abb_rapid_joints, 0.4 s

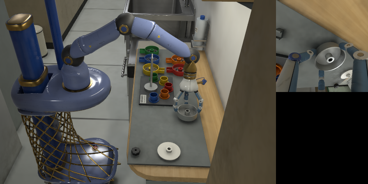R joints 12 49 6 71 -23 59 95, 630 -148 906, 0 -26 -97, -2 -97 26, 81, tips 0 -25 148, 53 29 147, -53 28 146. Torso joints 529. Base. Camera 433 -1151 1742, -3 80 -60, 100 4 0
MoveAbsJ [11.6,49.2,5.8,71.4,-22.7,59.4,94.6], vmax, fine, tool0;
g_MoveTo 81.2;
Set_thumb [0.0,-25.3,147.7];
Set_index [52.8,28.6,146.9];
Set_middle [-53.2,28.5,146.4];
Set_torso [529.2];
Set_base [0.0,0.0,0.0];

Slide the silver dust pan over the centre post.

MoveAbsJ [9.0,36.7,6.8,82.6,-21.9,60.9,94.9], vmax, fine, tool0;
g_MoveTo 66.3;
Set_thumb [0.0,-22.3,146.9];
Set_index [38.9,24.1,147.3];
Set_middle [-38.8,23.7,146.4];
Set_base [-0.1,-0.1,0.0];
